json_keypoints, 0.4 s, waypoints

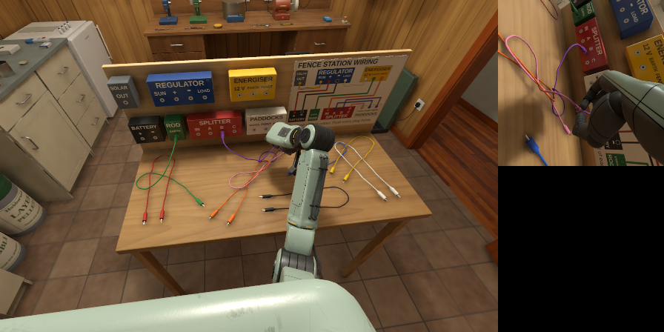R 232 670 105, 27 43 -86, -71 69 13, 0, tips 22 42 129, 24 69 131, 8 54 76, -13 52 68. Base. Head 83 48. Camera 39 78 682, 8 66 -74, 99 -12 0
{"arm": {"points": [199.6, 617.9, 208.6, 239.0, 662.8, 104.0, 224.5, 676.9, 106.6], "thumb": [22.0, 42.2, 128.8], "index": [24.3, 68.9, 130.6], "middle": [7.8, 54.5, 75.8], "ring": [-13.4, 51.7, 67.8]}, "base": [0.0, 0.0, 0.000], "head": [1.452, 0.839]}

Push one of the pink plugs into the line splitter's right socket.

{"arm": {"points": [171.8, 618.3, 218.7, 195.4, 673.7, 114.5, 178.7, 684.6, 118.4], "thumb": [23.0, 49.2, 125.7], "index": [25.3, 62.0, 126.7], "middle": [7.8, 54.5, 75.7], "ring": [-13.4, 51.7, 67.7]}}
